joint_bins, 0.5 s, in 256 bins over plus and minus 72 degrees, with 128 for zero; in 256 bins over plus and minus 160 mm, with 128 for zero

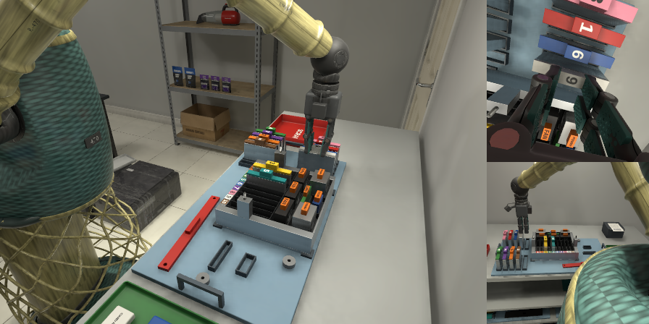R joints 135 -13 27 79 -14 -58 137, 793 137 997, -1 -3 -100, 98 -19 0, 29. Torso joints 581. Base. Camera 784 -605 1372, -22 83 -51, 97 25 -1

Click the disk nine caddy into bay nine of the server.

135 131 131 124 129 116 127 1 128 128 128 128
